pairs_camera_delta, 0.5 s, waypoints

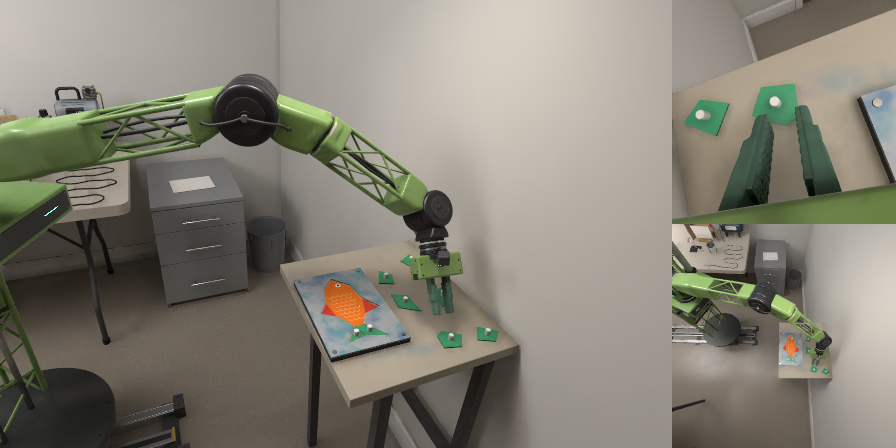R 246 208 969, 13 98 -13, -96 9 -28, 22. Base. Camera 695, 6 -87 -49

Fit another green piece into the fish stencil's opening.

position x=+10 y=+1 z=+2 rotation rx=-0.3 ry=-0.3 rz=-1.2
